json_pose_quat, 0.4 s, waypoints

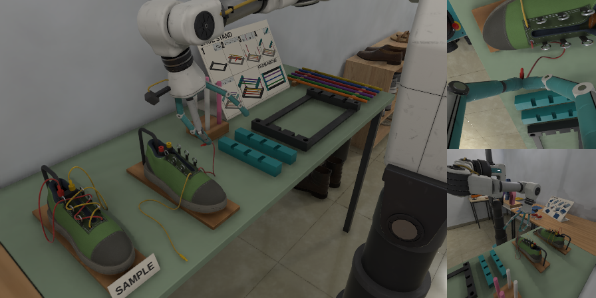R 452 -64 982, -11 -28 -95, 66 -74 14, 70, tips 0 -4 199, 4 4 198, -99 57 192. Camera -10 487 1419, 51 -67 -54, -80 -61 1
{"arm": {"position": [0.452, -0.064, 0.982], "rotation": [0.112, 0.928, 0.342, -0.101], "gripper": 0.070, "thumb": [0.000, -0.004, 0.199], "index": [0.004, 0.004, 0.198], "middle": [-0.099, 0.057, 0.192]}}

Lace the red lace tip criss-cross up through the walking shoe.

{"arm": {"position": [0.455, -0.060, 0.983], "rotation": [0.115, 0.939, 0.307, -0.103], "gripper": 0.066, "thumb": [0.000, 0.001, 0.198], "index": [-0.002, -0.003, 0.195]}}
